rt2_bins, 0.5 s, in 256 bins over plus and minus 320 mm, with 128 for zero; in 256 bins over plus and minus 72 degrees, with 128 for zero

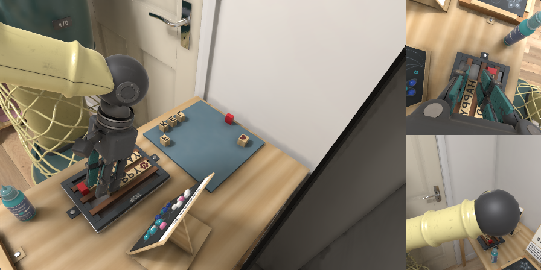R 691 -245 74, -4 -34 -94, -99 11 0, 26. Camera 1003 -379 536, -37 60 -71, 79 61 10

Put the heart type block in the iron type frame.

0 138 151 131 128 128 82 180
